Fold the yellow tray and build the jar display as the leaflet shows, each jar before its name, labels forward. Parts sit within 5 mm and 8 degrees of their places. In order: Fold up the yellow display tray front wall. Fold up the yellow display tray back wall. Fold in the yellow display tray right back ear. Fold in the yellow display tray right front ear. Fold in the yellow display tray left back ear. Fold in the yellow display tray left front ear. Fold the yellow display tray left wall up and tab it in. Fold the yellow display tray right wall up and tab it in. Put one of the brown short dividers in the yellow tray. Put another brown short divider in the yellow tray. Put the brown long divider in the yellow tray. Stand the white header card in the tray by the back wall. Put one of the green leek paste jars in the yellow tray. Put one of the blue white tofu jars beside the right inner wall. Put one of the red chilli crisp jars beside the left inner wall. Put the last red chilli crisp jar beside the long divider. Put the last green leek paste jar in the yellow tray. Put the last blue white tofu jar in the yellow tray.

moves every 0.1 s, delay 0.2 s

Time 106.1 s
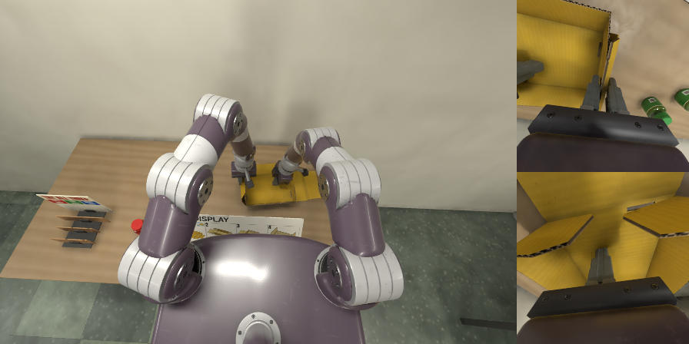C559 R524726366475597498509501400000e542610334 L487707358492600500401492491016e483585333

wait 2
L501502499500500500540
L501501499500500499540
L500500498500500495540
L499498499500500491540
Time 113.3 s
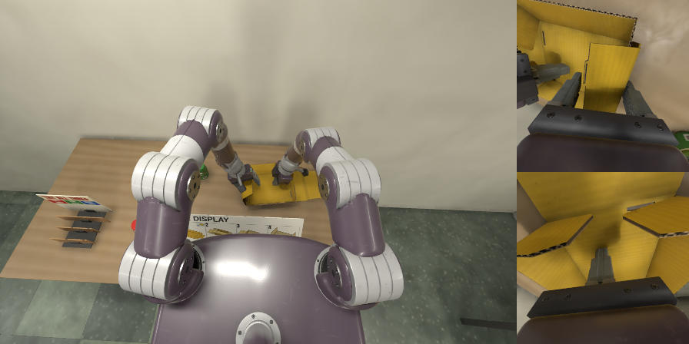C559 R524726366475597499509501400000e542610333 L495714358526597501404526491071e476592335

L501500502501500504500
L500500501501500501497
hold
L501500500500500500497
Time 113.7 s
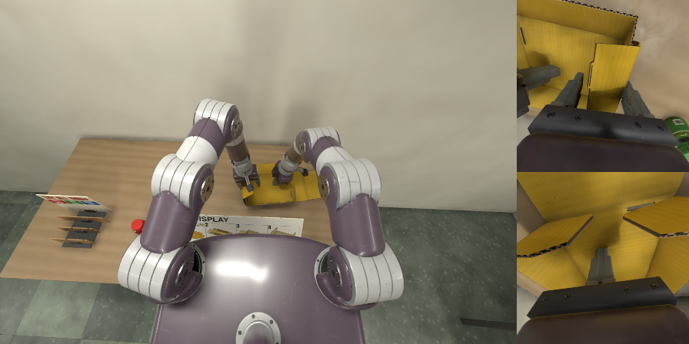C559 R524726366475597499509501400000e542610333 L494714358512599501401512491065e480591336

hold
L500500500500500500497
hold
L500500500500500500497
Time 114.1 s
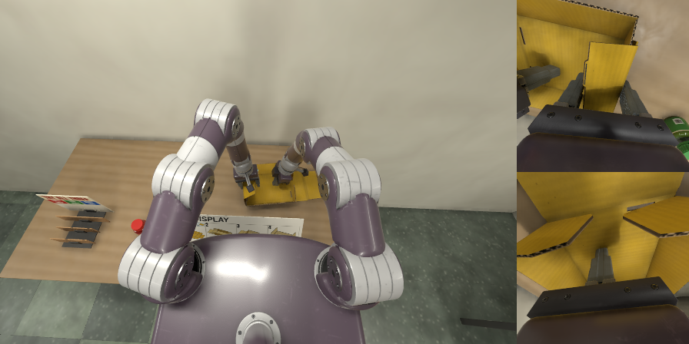C559 R524726366475597498509501400000e542610333 L495714358512599501401512491060e481591336

hold
L502499501500500499497
hold
L502499501500500499497
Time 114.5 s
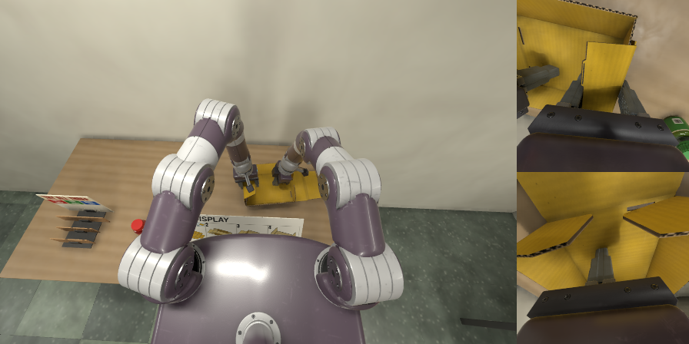C559 R524726366475597498509501400000e542610333 L494714358512599501401512491058e481591336

hold
L502499501500500500497
L503499501500500499531
L507498501500500497500
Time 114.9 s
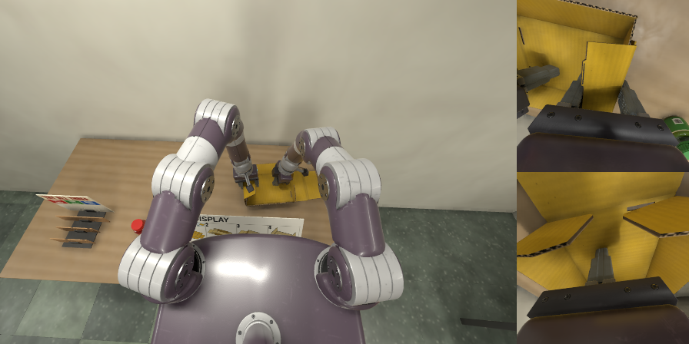C559 R524726366475597498509501400000e543610333 L494714358512599501401512491057e481591336

L511497501500500494500
L509496501500500490500
L505495501501500485500
L502494501502500482500
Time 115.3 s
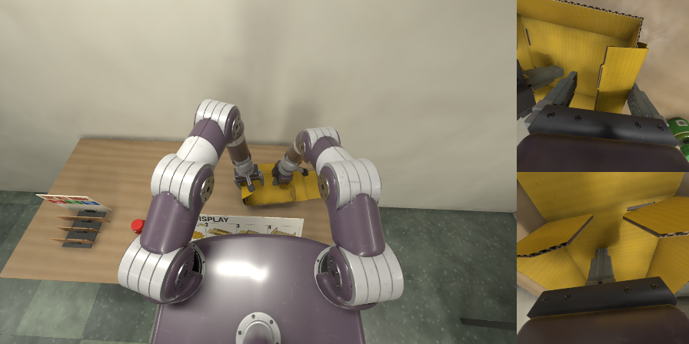C559 R524726366475597498509501400000e542610333 L497714358517599501402517491089e479591335

L500494502502500481500
L500494502502500481500
R499509499 L500494502502500481500
L499494501502500481500
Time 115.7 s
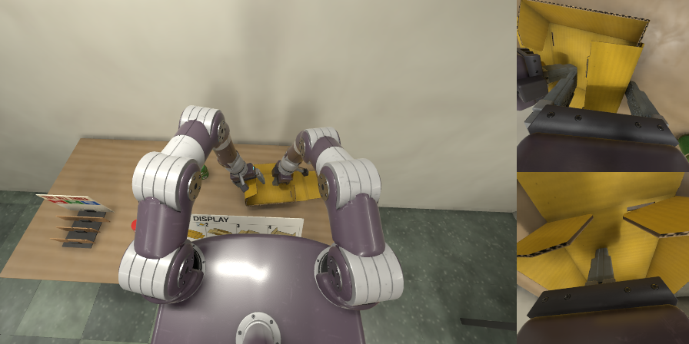C559 R524726366475597499509501400000e543610334 L498711359542591503410542491089e468594333

L498495501502500481500
L498495500502500481500
L497495499502500482500
L497495499501500482500
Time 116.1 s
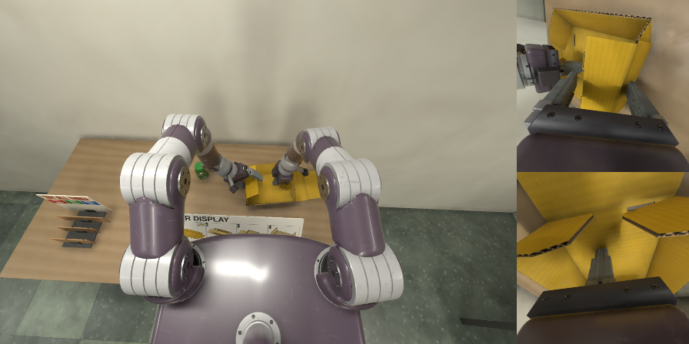C559 R524726366475597499509501400000e543610333 L497709359565576506425565493089e457601333

L497496499501500485500
R499508499 L499498499501500491500
hold
hold
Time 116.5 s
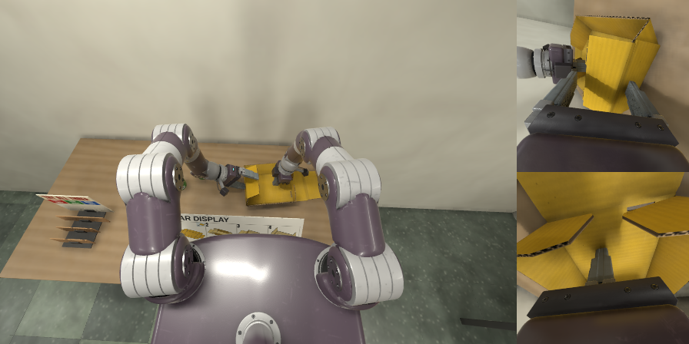C559 R524726366475597498509501400000e543610333 L496707358581558507442581495089e450608333

L501501502499500501497
L501502501
L501503500500500500497
L501505499
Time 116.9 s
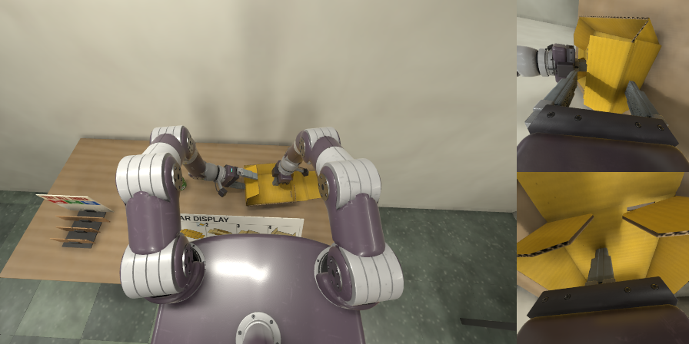C559 R524726366475597499509501400000e543610333 L495707359581558507442582495086e450608333

L501506499500500500497
L500505499e495495542
L500504499500500500497
L499505494
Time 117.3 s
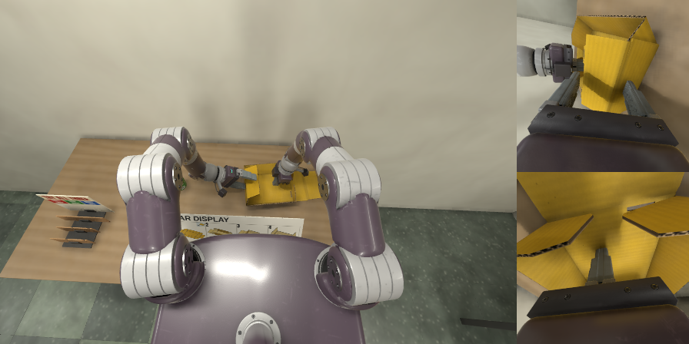C559 R524726366475597499509501400000e543610334 L495708359581558507443582495080e449609337

R499509498 L498505490500499500497
L498504491
L500502496500500500497
R499508498
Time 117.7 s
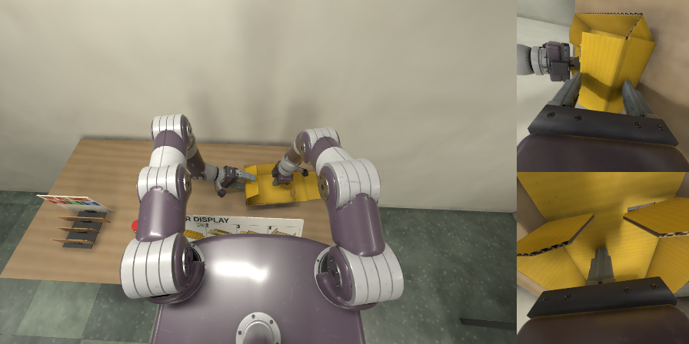C559 R524727366475597498509501400000e543611333 L494710358581558508442582495074e447609343

L501500499499500500497
hold
R499509498 L501500500500500500497
hold
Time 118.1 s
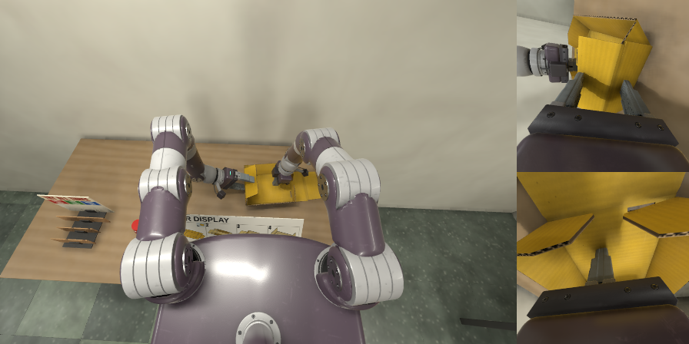C559 R524727366475597499509501400000e543611333 L494711358581558508442582494068e447609343

R499508498 L501499500500500499497
hold
L501500500500500500497
hold
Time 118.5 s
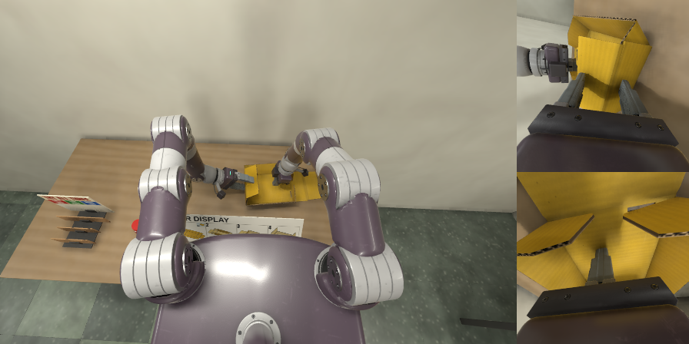C559 R524727366475597499509501400000e543611333 L494711358581557508443582495062e447609343

L502499500500500500497
hold
L501499500500500500497
hold
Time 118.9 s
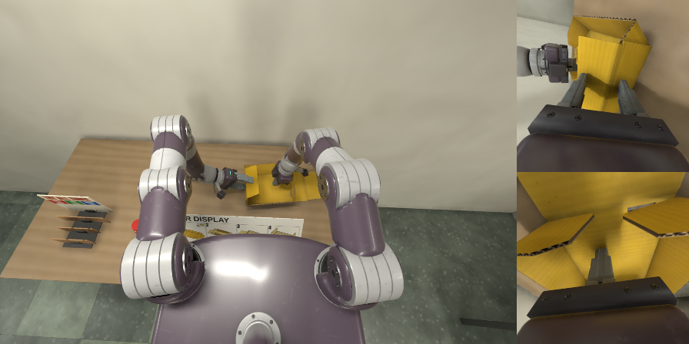C559 R524727366475597499509501400000e543611333 L494711358581558507442581495057e447609343

hold
hold
hold
L503500502499501504500
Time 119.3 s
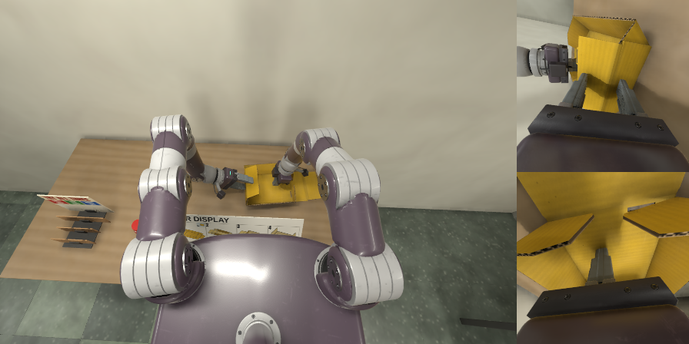C559 R524727366475597499509501400000e543611333 L493711358581558507442581495054e447609343

L504501503499502510500
L504502504499501515500
R499509498 L504503503499500518500
L503503502499500519500
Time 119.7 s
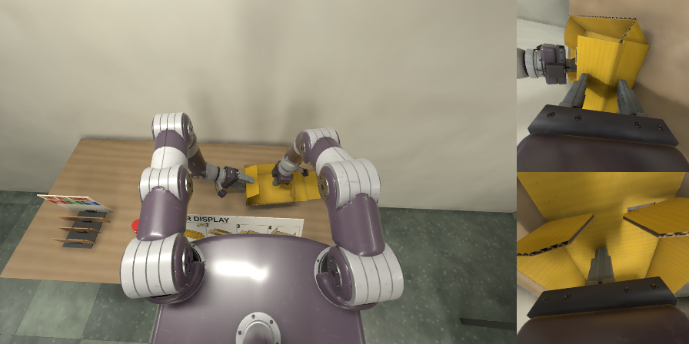C559 R524727366475597499509501400000e543611333 L494711358575566505434575495054e452604344

L502503501498500519500
L502504501498500519500
L501505501498500519500
L501507500498500519500
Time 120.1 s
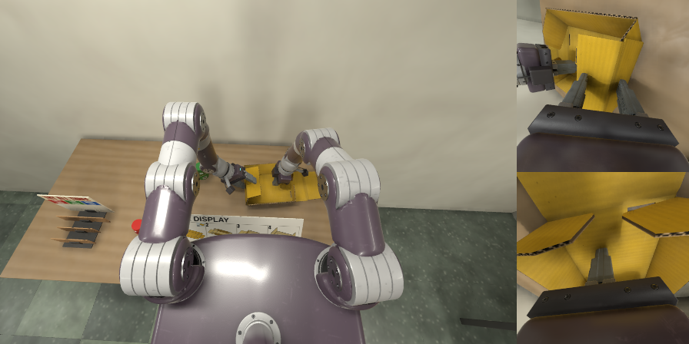C559 R524727367475597499509501400000e543611334 L494712359554584504416554493054e463595343

L501510500498500520500
L501512500498501520500
L501514500498501520500
R499510498 L501517500498500519500
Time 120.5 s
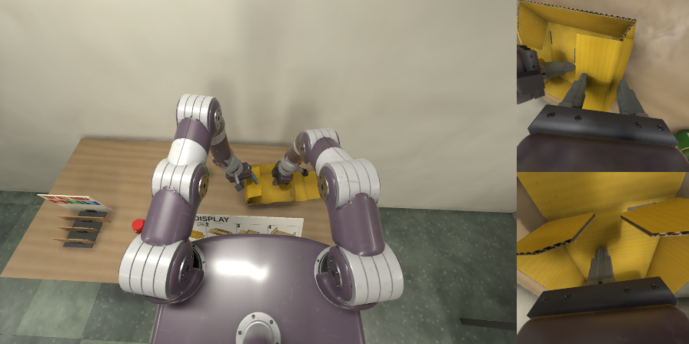C559 R524727367475597499509502400000e543611334 L494711360531595502405531493055e474589341

L501519500499500518500
R500502503500500500500 L501501503500500500503
L500501503500500501503
L501503501499500502497
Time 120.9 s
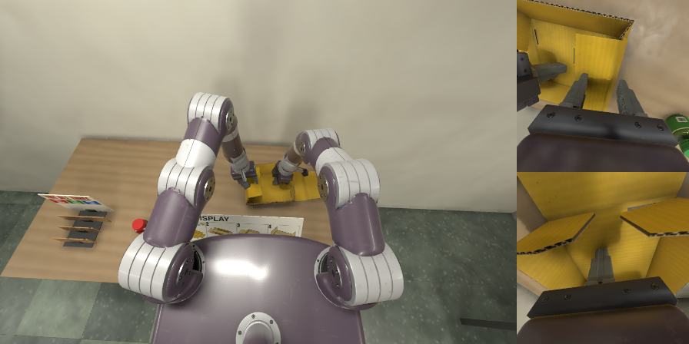C559 R524727367475597500509502400000e543611335 L494711360520598501402520493055e477588340

hold
hold
R501495499499501499500
R502486497499502497500
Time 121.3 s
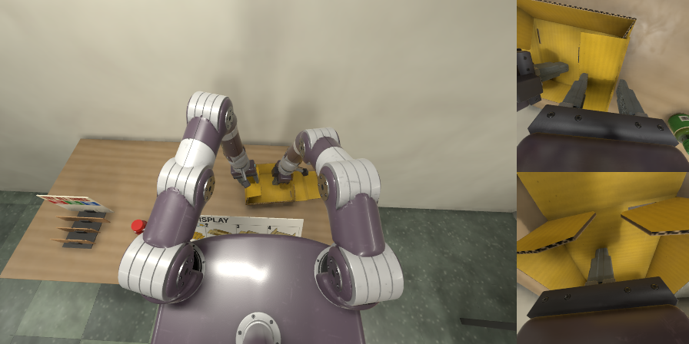C559 R524727367475597500509502400000e542611333 L495710360520598500402520493054e477588338

R503475494500501493500
R503470492500500490500
R502479495500500493500
hold
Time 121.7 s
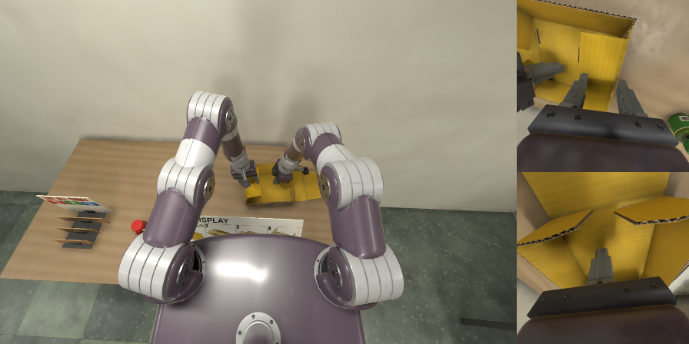C560 R525720364482598499507501400000e539600332 L495710359520598500402520493054e477588338

R500499499
hold
R501498499500500499540
R503491498500500498540
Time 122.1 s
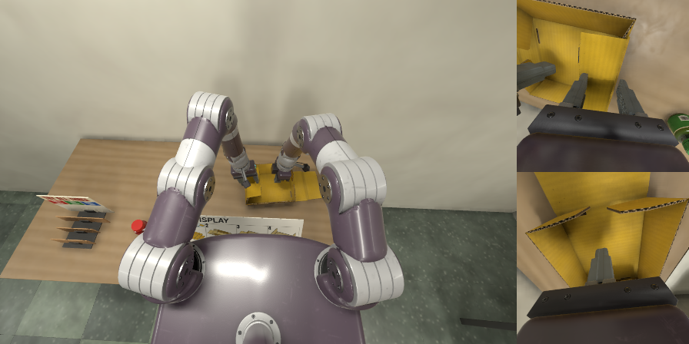C560 R525716364486599499507500400000e539598332 L495710359520598500402520493054e477588338

R505484497500500496540
R509482498500500494540
R514483498500500493540
R520488497500500494526 L498502497500500501500
